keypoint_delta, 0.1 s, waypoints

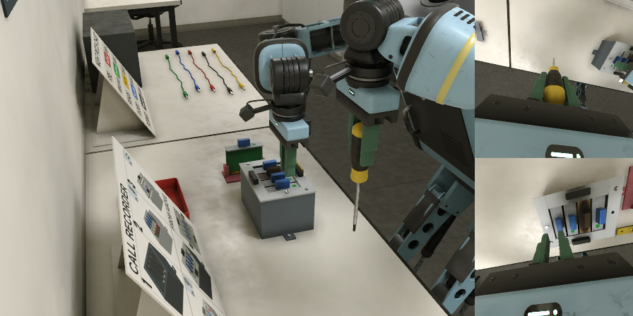R 88 545 950, 0 100 0, -26 0 97, 18. L 183 390 721, 1 100 0, -26 0 97, 29. Base. Camera 702, -2 48 88, 100 4 0

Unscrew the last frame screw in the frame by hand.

R499512491500499498499499498 L501500501505499471491499526 B499500500
